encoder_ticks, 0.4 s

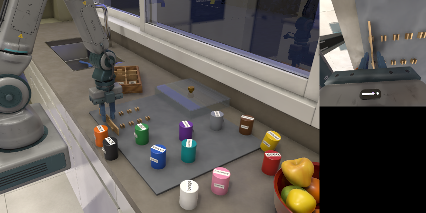R joints 4 19 8 143 -9 19 -75, 364 21 41, -1 0 -100, 100 -3 0, 23. Torso joints 613. Base. Camera 12 -847 563, 49 74 -46, 83 -56 0
2088,2264,2142,3673,1946,2262,1193,23,613,0,0,2048

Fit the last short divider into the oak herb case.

2076,2288,2131,3675,1935,2236,1205,23,613,0,0,2048
